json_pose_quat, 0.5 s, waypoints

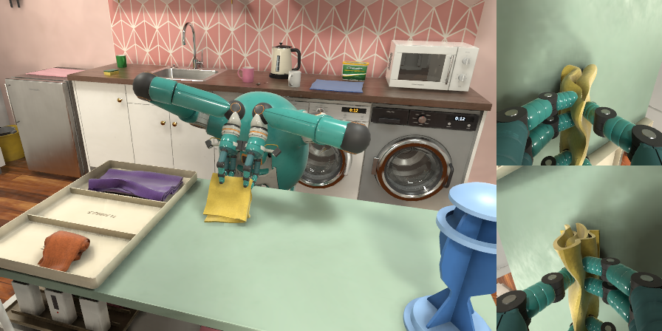R 464 -3 894, 60 4 -80, -80 3 -60, 4, tips 0 -11 144, 12 10 145, -12 11 144. L 464 76 894, 60 -5 -80, 80 2 60, 3, tips 0 11 144, 12 -10 144, -12 -9 145. Base. Camera 1433 367 1408, -88 -26 -41, -29 96 1
{"right": {"position": [0.464, -0.003, 0.894], "rotation": [0.240, -0.664, 0.677, -0.207], "gripper": 0.004, "thumb": [0.000, -0.011, 0.144], "index": [0.012, 0.010, 0.145], "middle": [-0.012, 0.011, 0.144]}, "left": {"position": [0.464, 0.076, 0.894], "rotation": [0.242, 0.668, 0.673, 0.206], "gripper": 0.003, "thumb": [0.000, 0.011, 0.144], "index": [0.012, -0.010, 0.144], "middle": [-0.012, -0.009, 0.145]}, "base": [0.000, 0.000, 0.000]}

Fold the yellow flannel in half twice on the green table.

{"right": {"position": [0.498, -0.004, 0.935], "rotation": [0.253, -0.661, 0.672, -0.218], "gripper": 0.000, "thumb": [0.000, 0.010, 0.132], "index": [0.012, -0.005, 0.138], "middle": [-0.012, -0.004, 0.138]}, "left": {"position": [0.499, 0.077, 0.935], "rotation": [0.254, 0.664, 0.668, 0.219], "gripper": 0.000, "thumb": [0.000, -0.011, 0.132], "index": [0.012, 0.005, 0.137], "middle": [-0.012, 0.007, 0.138]}}
